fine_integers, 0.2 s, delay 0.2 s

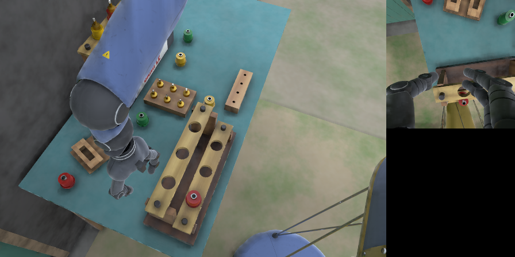R 666 48 212, -2 -2 -100, -15 -99 2, 55, tips 0 -40 176, 15 38 178, -15 38 178. Base. Camera 425 231 944, 20 -46 -86, -90 -43 2
66557,4753,21241,31094,-2274,-255,5524,0,-3955,17591,1517,3831,17778,-1517,3807,17766,0,0,0

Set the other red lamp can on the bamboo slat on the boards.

75174,7020,18082,30848,-5103,-142,5525,0,-3966,17587,1517,3841,17770,-1517,3817,17759,-14,13,2
